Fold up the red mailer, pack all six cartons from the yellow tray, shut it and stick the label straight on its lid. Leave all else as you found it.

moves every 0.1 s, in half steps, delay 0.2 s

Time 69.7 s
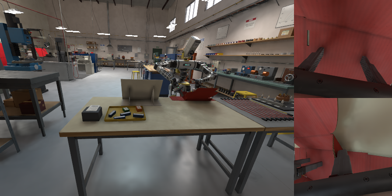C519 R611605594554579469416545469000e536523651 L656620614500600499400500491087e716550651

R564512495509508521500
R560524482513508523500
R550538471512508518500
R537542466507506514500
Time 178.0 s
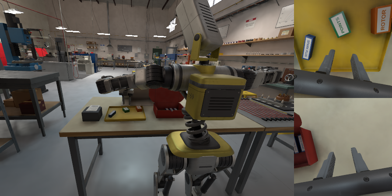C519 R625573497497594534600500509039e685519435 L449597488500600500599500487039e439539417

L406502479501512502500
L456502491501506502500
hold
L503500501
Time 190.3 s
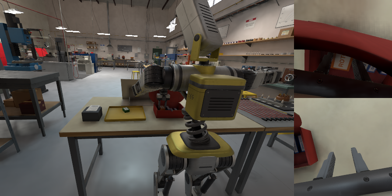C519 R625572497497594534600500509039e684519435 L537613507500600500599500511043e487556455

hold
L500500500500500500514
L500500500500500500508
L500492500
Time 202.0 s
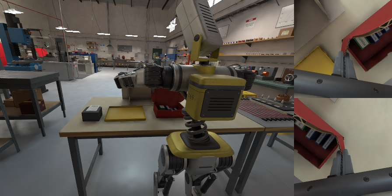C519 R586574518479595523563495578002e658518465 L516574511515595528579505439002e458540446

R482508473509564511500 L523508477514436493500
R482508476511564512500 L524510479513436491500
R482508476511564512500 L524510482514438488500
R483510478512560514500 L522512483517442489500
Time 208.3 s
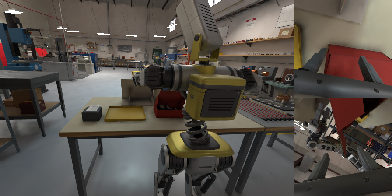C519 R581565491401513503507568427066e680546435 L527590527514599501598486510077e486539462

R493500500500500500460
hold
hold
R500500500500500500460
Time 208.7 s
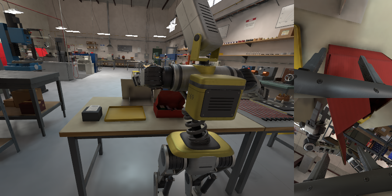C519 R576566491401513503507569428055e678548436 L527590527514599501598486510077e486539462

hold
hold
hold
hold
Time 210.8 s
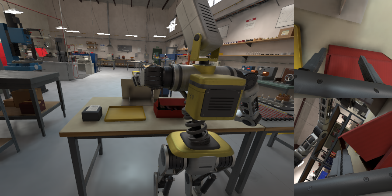C519 R577587486401486502492563578002e658582418 L527590527514599501598486510077e486539462

R500490500481500496500e519486504
R499482498457500493500
R499478498447498492500
R501478497445498493500
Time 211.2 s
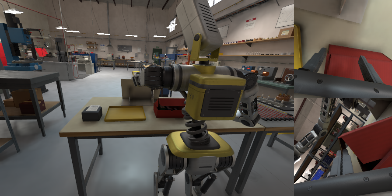C519 R577585486401488504494574567002e661580418 L527590527514599501598486510077e486539462

R502476499447500492500
R502478499448500494500
R501478497446500495500e535462513
R501480497449500496522
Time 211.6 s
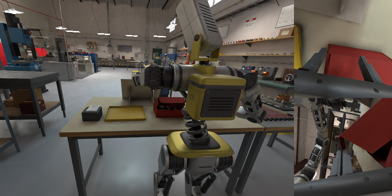C519 R577580485400495508497595531002e668574419 L527590527514599501598486510077e486539462

R502488499469498497500
R502496499
hold
R506500498
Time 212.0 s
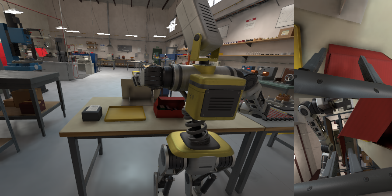C519 R577577485400499508499600507024e672569421 L527590527514599501598486510077e486539462

R538500496e511494481
R567500496e518490466
R551500497
R516500499500500500500
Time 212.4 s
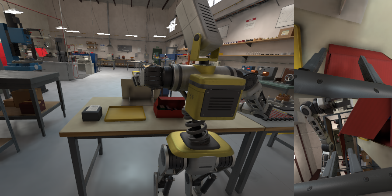C519 R586577484400499508499600507024e674568417 L527590527514599501598486510077e486539462

hold
hold
R495476503504484473476 L537510504501500494500
R487456506508472444500e518440577 L570522508501500487500
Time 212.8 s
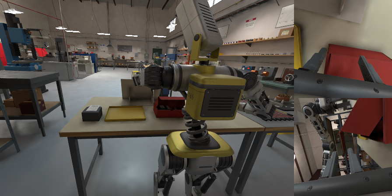C519 R587577484400501506502600507024e675567416 L528590527515599502598485510077e486539462

R476466507511482430500e511440574 L583528509501500487500
R461484500514500428500 L579530507501500487500
R455492497519508427500 L566544502502500489500
R452498496520512429500 L545560496
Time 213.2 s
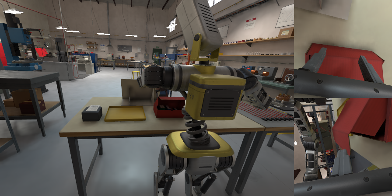C519 R581570485411545498545588516000e678554432 L544596529523597502597477510077e497542464

R451502499524516431500 L523558492e516520494
R451502499528518433500 L509542489
R451504499533522437500 L500522493
R451508499538524441500e368472598
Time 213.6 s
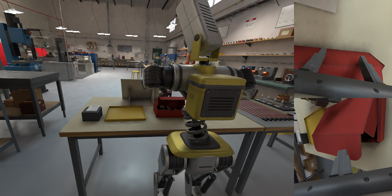C519 R569571484452586520588544521000e664548454 L550608527525597502596474510077e502546463

R462516497539520454500e383476569
R474524493535516469500
R489532491527510487500
R497540492522502497500
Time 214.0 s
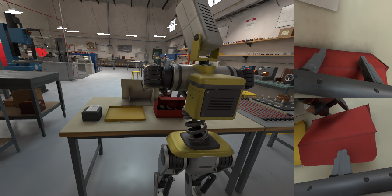C519 R562574483483587546598511515000e640545470 L550608527526597503596474510077e501547462

R501546494524500501500
R501544502528500503500
R499542510534500504500 L500500500
R498540518537500504500
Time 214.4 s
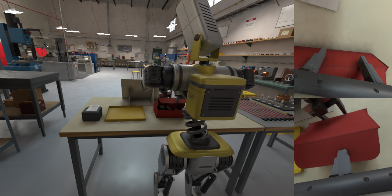C519 R561584482484574565598507516000e639550468 L550608527526597503596474510077e501547462

R496536527537500504500
R497534531534500504500
R498538523527500504500
R499544510518500502500
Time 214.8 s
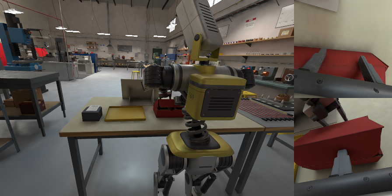C519 R561591486482556581598506517000e639556465 L550608527525597503596474510077e501547462

R501546502512500499500
R502542499507500500500
R500526500
R499512503
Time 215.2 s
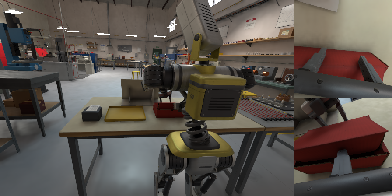C519 R561600486481546587598505519000e638562462 L550608527525597503596475510077e501547462

hold
hold
L499462503498500504500
L498424501497500509500
L503424472499500513500
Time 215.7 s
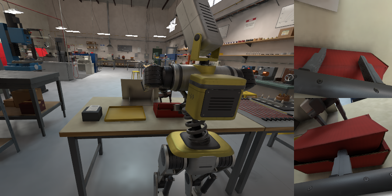C519 R561600486481545587598505518000e638562461 L550607527525597503596475510077e501545463

L504448437499498513500
L506462419498498511500
L510468414497500509500e456496491
L512482410497500509500e466500492
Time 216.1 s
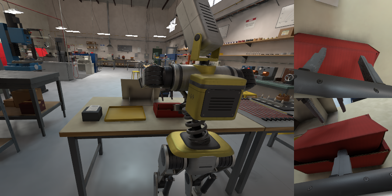C519 R561600486481545587598505518000e638562461 L551591515515599502598485511077e492542463

L510496411498500511489e474508491
L507518428497500509500e484514491
R501508502 L505536451
R504496481 L505546472
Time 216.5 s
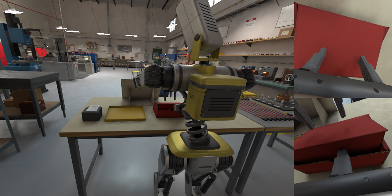C519 R561600486481545587598505518000e638562461 L553589499508600502599492511077e486543461

R512482463 L503550483
R541478468488502496500e534488497 L502548489
R575484483477502494500e572464493 L502538496500500500500
R589492503469504494500e593446488 L502522499
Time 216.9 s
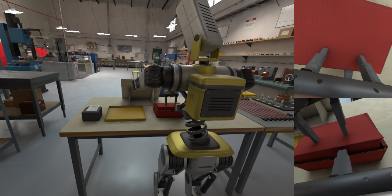C519 R563598480481548586598505518000e641562461 L553598493507600501599493511066e486548459

R587494519464504493533e597432483 L500504500
R582482529456504488500e588416484 L494468502
R579468531449506486500 L484434506500500500500
R579458524446506488500 L465426516499500503500
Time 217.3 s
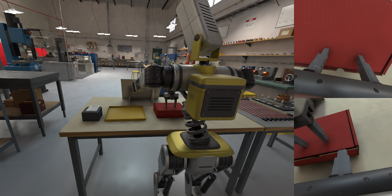C519 R582596481487569572599503515015e661547457 L553601493506600501599494511066e485548459

R577458514449504488500 L445436522497500507467
R545472503468502495500 L436442526498500508500
R513490498489502498500 L440448526498500508500
L462470516499500506500
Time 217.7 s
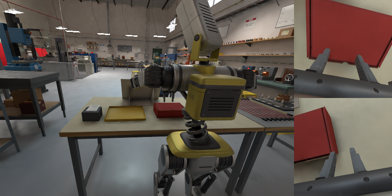C519 R599586486495591541599501511033e673533451 L542584498503600500599497511033e480540460

L487492506
L498500501
R500502500
hold
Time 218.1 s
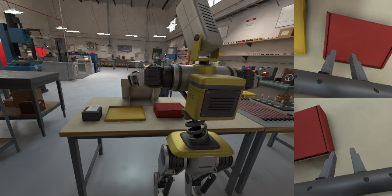C519 R599586486496591541599500510033e672533452 L537580500500600500599500511033e479538460

hold
hold
L502502499
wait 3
L449506496498500516500e478486493
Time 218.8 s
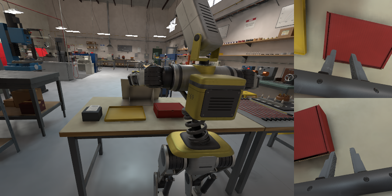C519 R599586486496591541599500510033e672533452 L537580500500600500599500511033e479538460

L395512491497500531500e454464485
L377512489496500534500e449458481
L378512487496500534500e451460477
L380510489496500537500e459462479
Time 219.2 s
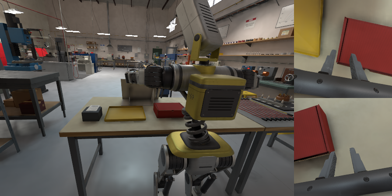C519 R599586486496591541599500510033e672533452 L519582498482598498598518510033e471532457

L380510489496500537500e464466478
L380510489495500535500e464474476
L378508487495500535500e466482475
L381508488496500537500e474482479
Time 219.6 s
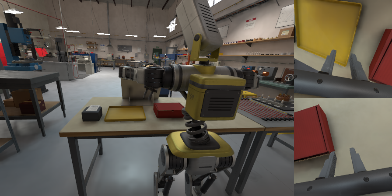C519 R599586486496591541599500510033e672533452 L493585496457590496590543509033e462525452

L382508490497502536500e474482479
L382508490497502536500e477490480
L381508488495500535500
L381506488496500537500
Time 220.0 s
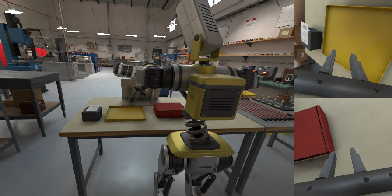C519 R599586486496591541599500510033e672533452 L466587494434575494575566507033e456522447

L383508487497500536500
L384506489496500534500
L385506490496500534500
L385506490497502536500
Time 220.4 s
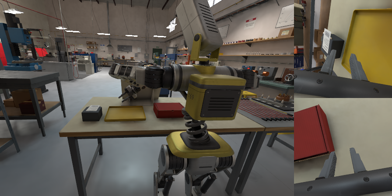C519 R599586486496591541599500510033e672533452 L436588491415552491552585505033e451524442

L392506490496502534500
L435504493497500521500
L480500499
L501500502
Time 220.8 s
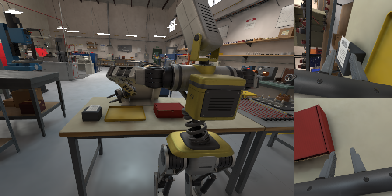C519 R599586486496591541599500510033e672533452 L418589490407534491534594503033e450528440

hold
hold
hold
L487524499500502514500
L471548496497502528500
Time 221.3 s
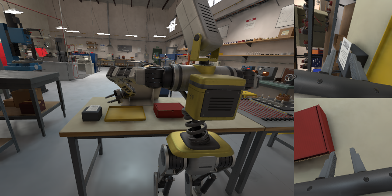C519 R599586486496591541599500510033e672533452 L418589490406533491533594503033e450528440

L463554496496500534500
L461544495497500528500
L456528496498502518500
L451514495499502510500e501532487
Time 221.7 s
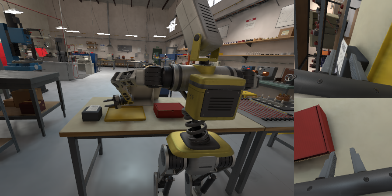C519 R599586486496591541599500510033e672533452 L411599489401513491513599501033e457540445

L449506496e491524479
L451504495499500503500e496516486
L471502496
L492502498
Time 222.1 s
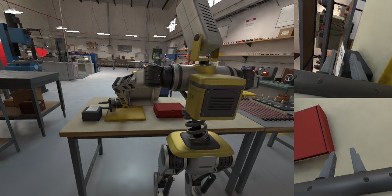C519 R599586486496591541599500510033e672533452 L399601488401507491507600501033e457546442

hold
L500498500500500500467
hold
hold
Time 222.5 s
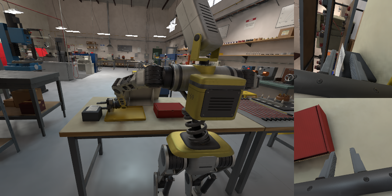C519 R599586486496591541599500510033e672533452 L398601488401507492507600501031e457546442

hold
hold
hold
hold
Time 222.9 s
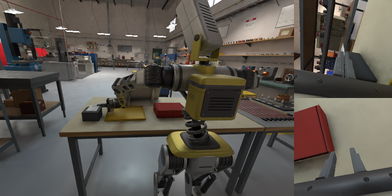C519 R599586486496591541599500510033e672533452 L398601488401507492507600500000e457546442

hold
L501486497517500501500
L499468496533500502500
L502456492534500504500
L502452492528500503500
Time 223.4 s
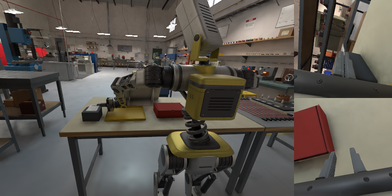C519 R599586486496591541599500510033e672533452 L398598487401507493506599513000e454543440

L501448494
L501446494498500501500
L513442506477500498500
L523444516463498498500e500464507
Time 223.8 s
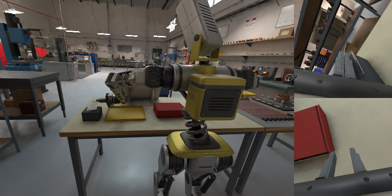C519 R599586486496591541599500510033e672533452 L399585486400507494506598521000e447535435

L518466512473498499500e505476511
L506490506490500499500
hold
hold
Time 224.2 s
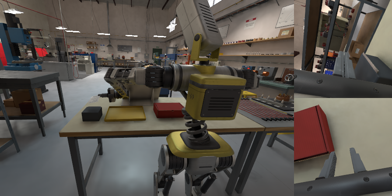C519 R599586486496591541599500510033e672533452 L402579488401507492507600506000e447530436

R484494506514480493500 L548494511498526501500
R466486511529462486500 L597488519496552501500
R455484516537456483500 L617486520496560501500e476486463
R450486522538454482500e470500527 L619488524497562502500e478504467
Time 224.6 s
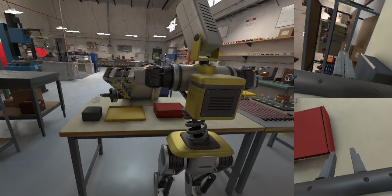C519 R595585487495587549597492524033e670533454 L413578490401507511507600502000e445528433

R448488523537452480500 L624488523497564502500e483510468
R448486520535452481500 L627488521497564502500e487516470
R450484515537454483500 L629490520498564501500e489516473
R452484511537454483500 L631494516500564500500e493516478
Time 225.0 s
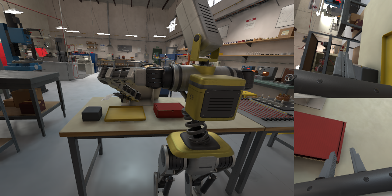C519 R583581492483569570577465553033e664534460 L444575495421507560506600496000e441530426

R453484505537452483500 L633496512501564502500e494514484
R456480503538452482500 L634496509501564502500
R457478497538454482500 L635500508500566500500
R457478493537454483500 L638502504500566500500e500514493
